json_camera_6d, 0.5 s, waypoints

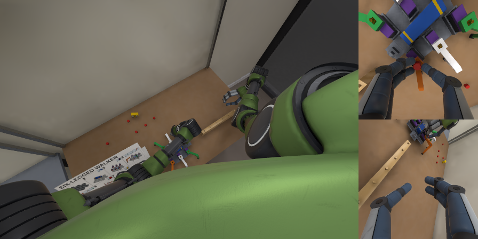R 308 -114 934, -77 45 46, -64 -51 -58, 27, tips 0 -22 146, 12 21 147, -12 22 147. L -4 113 940, 0 38 92, -97 -22 9, 12, tips 0 15 145, 12 -14 146, -12 -14 147. Base. Camera 1006, 0 -38 -93
{"right": {"position": [0.308, -0.114, 0.934], "rotation": [0.027, 0.736, -0.676, -0.640, -0.507, -0.577], "gripper": 0.027, "thumb": [0.000, -0.022, 0.146], "index": [0.012, 0.021, 0.147], "middle": [-0.012, 0.022, 0.147]}, "left": {"position": [-0.004, 0.113, 0.940], "rotation": [-0.233, 0.898, -0.372, -0.972, -0.216, 0.088], "gripper": 0.012, "thumb": [0.000, 0.015, 0.145], "index": [0.012, -0.014, 0.146], "middle": [-0.012, -0.014, 0.147]}, "base": [0.000, 0.000, 0.000]}

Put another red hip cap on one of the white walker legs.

{"right": {"position": [0.308, -0.114, 0.934], "rotation": [0.027, 0.736, -0.676, -0.640, -0.507, -0.577], "gripper": 0.027, "thumb": [0.000, -0.022, 0.145], "index": [0.012, 0.022, 0.147], "middle": [-0.012, 0.022, 0.147]}, "left": {"position": [-0.004, 0.112, 0.938], "rotation": [-0.233, 0.898, -0.372, -0.972, -0.216, 0.088], "gripper": 0.022, "thumb": [0.000, 0.020, 0.145], "index": [0.012, -0.019, 0.146], "middle": [-0.012, -0.019, 0.147]}, "base": [0.000, 0.000, 0.000]}
